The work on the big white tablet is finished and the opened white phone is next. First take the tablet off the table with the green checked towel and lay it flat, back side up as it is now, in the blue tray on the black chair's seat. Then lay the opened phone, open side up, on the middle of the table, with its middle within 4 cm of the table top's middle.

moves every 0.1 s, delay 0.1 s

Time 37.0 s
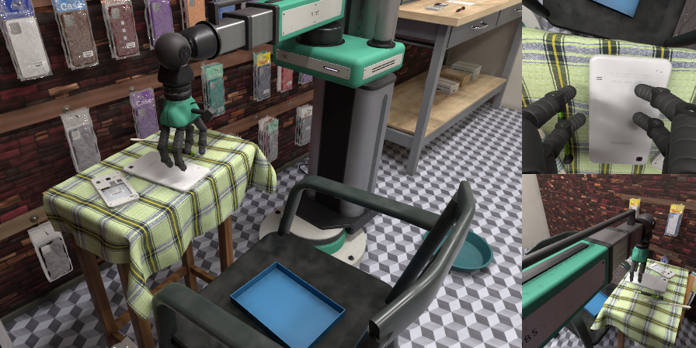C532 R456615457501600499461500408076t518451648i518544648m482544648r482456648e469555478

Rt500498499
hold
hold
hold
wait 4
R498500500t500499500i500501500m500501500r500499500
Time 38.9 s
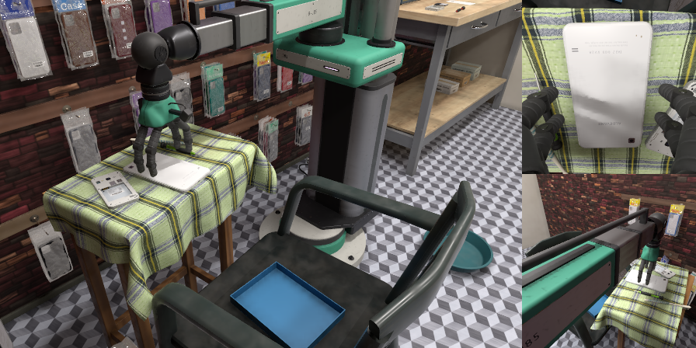C532 R444614456501600499452500412113t518435646i518564647m482564647r482436647e458554476

R499500500
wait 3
R500501500
hold
R500502500
R500502500
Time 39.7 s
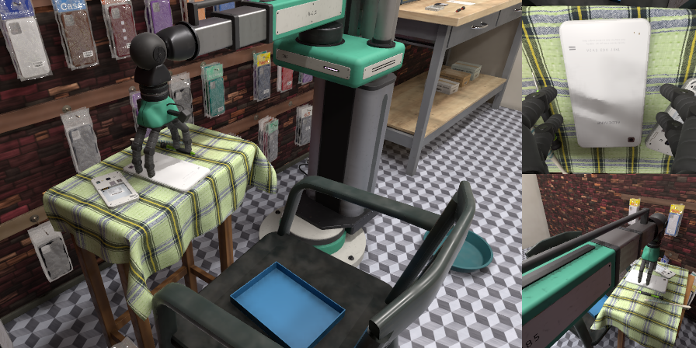C532 R444615456501600499452500412114t518435646i518565647m482565647r482435647e458554476

R500503500
R500504500
R500504500
R500504500
R500504500
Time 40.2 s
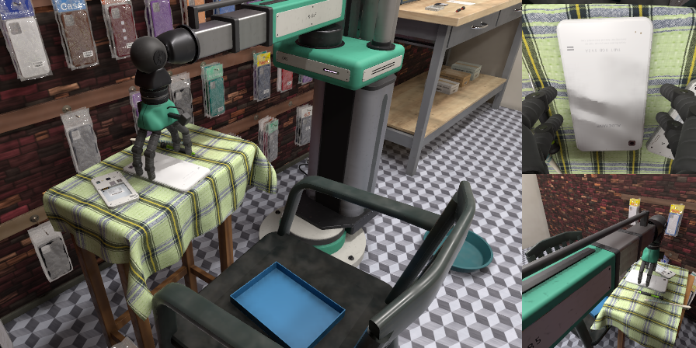C532 R444617456501600499452500412114t518435646i518565647m482565647r482435647e458557476

R500505500
R500505500
R500505500
R500505500
R500505500
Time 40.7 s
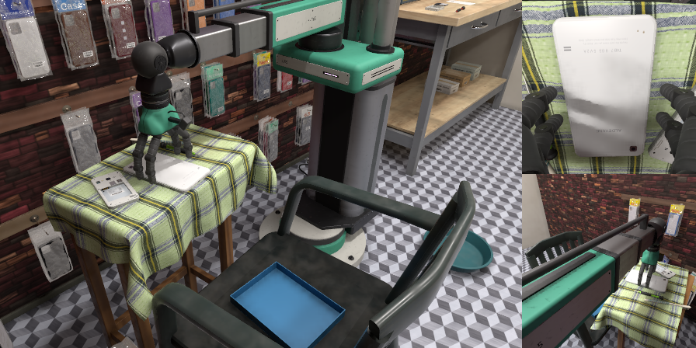C532 R444619456501600499452500412114t518435646i518565647m482565647r482435647e458559476

R500505500
R500504500
R500504500
R500504500
R500504500
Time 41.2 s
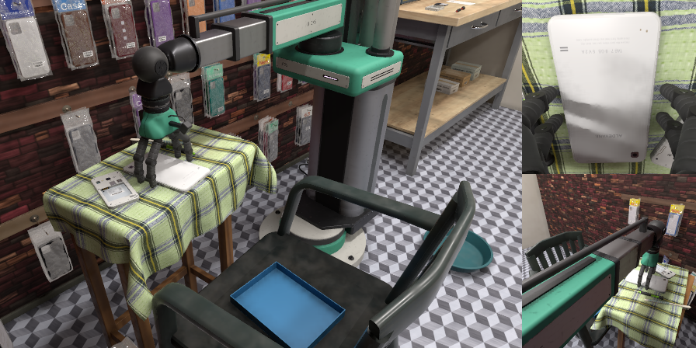C532 R444622456501600499452500412114t518435646i518565647m482565647r482435647e458562476

R500503500
R500503500
R500500500
Rm500499500
hold
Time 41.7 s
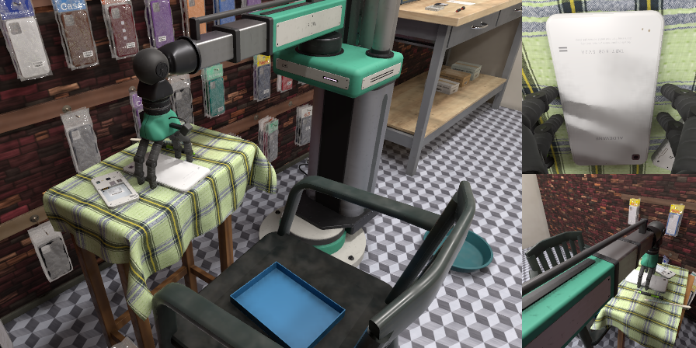C532 R444622456501600500452500412114t518435646i518565647m482565647r482435647e458562475

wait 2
Rt500505500i500495500m500494500r500505500
hold
Ri500495500
Rt500503501i500494501m500493501r500506501
Rt500509501i500485502m500485502r500515502
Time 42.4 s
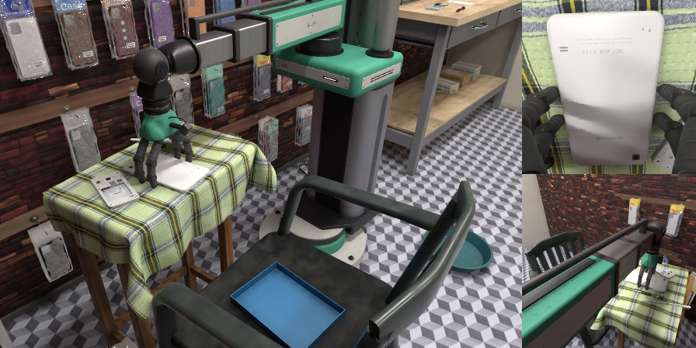C532 R444622456501600499452500412107t518438646i518562646m482562646r482437646e458562476

Rt500516502i500477502m500476502r500524502
Rt500516501i500476501m500475501r500525501
Rt500516501i500476501r500525501
Rt500516501
Rt500517501i500476501m500475501r500525501
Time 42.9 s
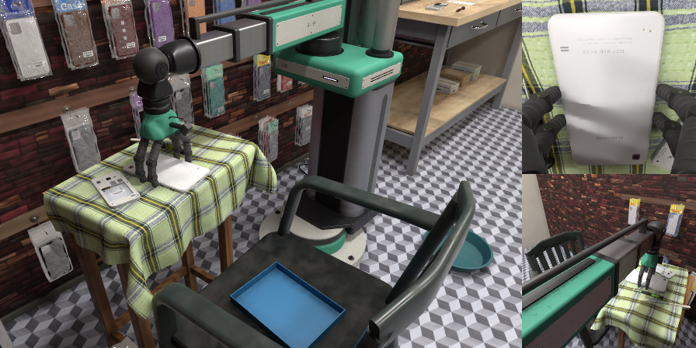C532 R444622456501600499452500412102t518440647i518559647m482559647r482440646e458562476

Ri500475501
hold
hold
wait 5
R500499499
R500498499
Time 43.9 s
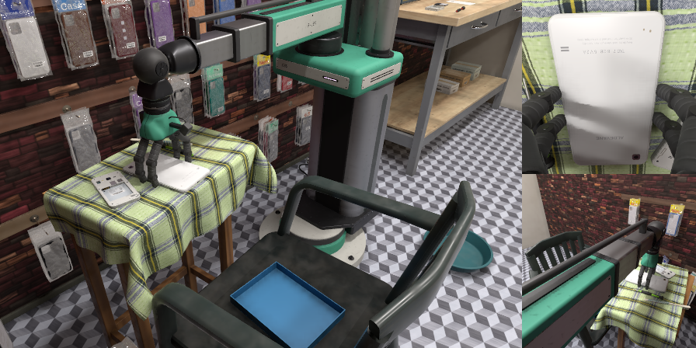C532 R444622456501600499452500412102t518441647i518559647m482559647r482440646e458562476

R500497500
R500496501
R500496500
R500495500
R500495500
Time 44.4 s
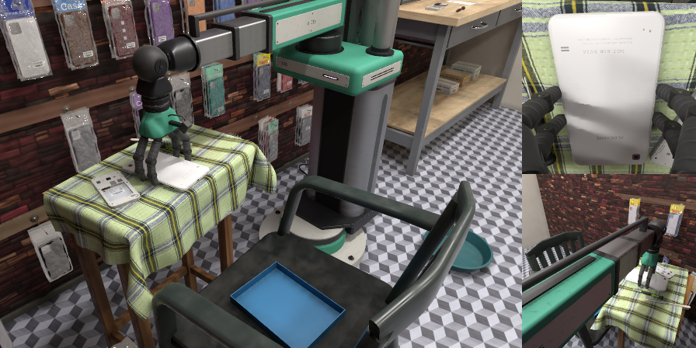C532 R444621456501600499452500412102t518441647i518559647m482559647r482441647e458561476

R500495500
R500496500
R500497500
hold
hold
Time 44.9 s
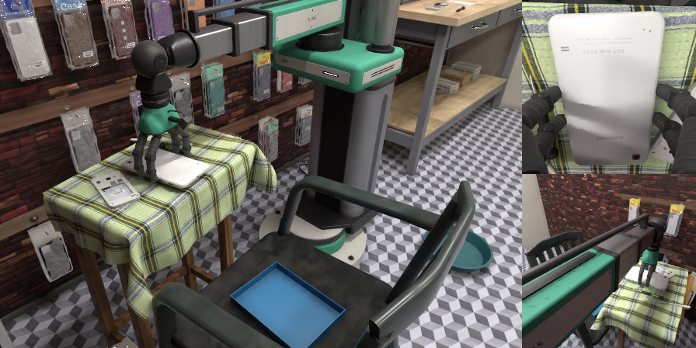C532 R444618456501600499452500412102t518441647i518559647m482559647r482441647e458558476

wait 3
R500499500
R500498500
R500497500
R500497500
R500496500
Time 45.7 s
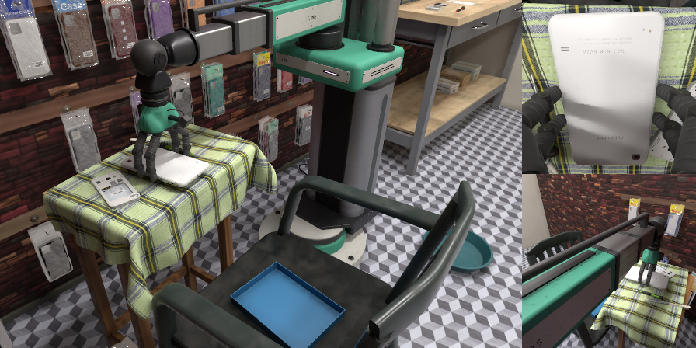C532 R444617456501600499452500412102t518441647i518559647m482559647r482441647e458557476

R500496500
R500495500
R500495500
R500495500
R500496500
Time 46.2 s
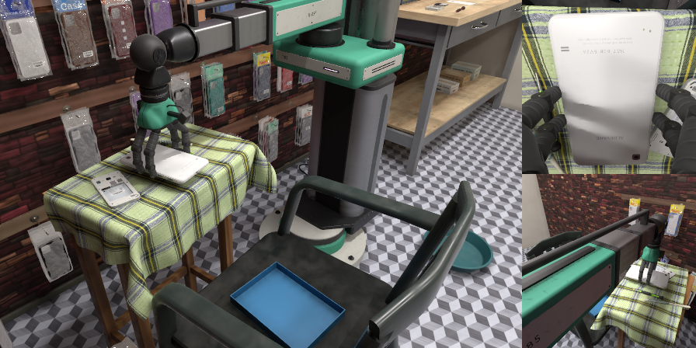C532 R444615456501600499452500412102t518441647i518559647m482559647r482441647e458555475

R500496500
R500497501
R500498501
R500498500
hold
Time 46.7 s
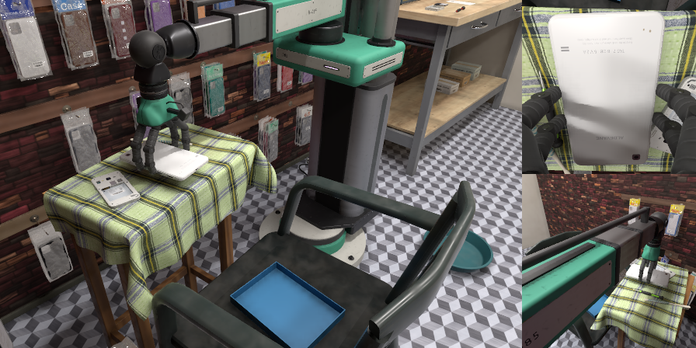C532 R444613456501600499452500412102t518441647i518559647m482559647r482441647e458553476

hold
hold
R502500499
R505500498
R508500496500501500500
R511500494
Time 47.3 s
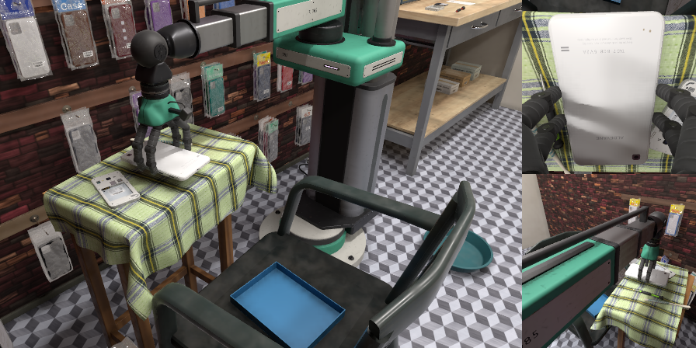C532 R446613455501600499452500412102t518441647i518559647m482559647r482441647e459553475

R514500492500502500500
R516500491500502500500
R519500489500502500500
R523500488500502500500
R525500488500503500500
